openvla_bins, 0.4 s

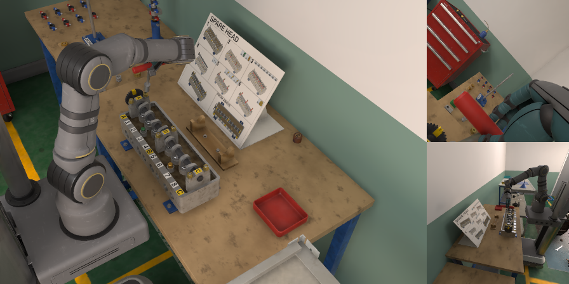R -187 -229 1327, -22 45 87, -54 -80 28, 14, tips 13 25 105, 17 51 105, 3 51 105. Base. Camera 1101, 2 -70 -72

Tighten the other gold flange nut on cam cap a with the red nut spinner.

127 129 129 128 128 128 2 128 128 128 128 128 128 128 128 128 128 128 128
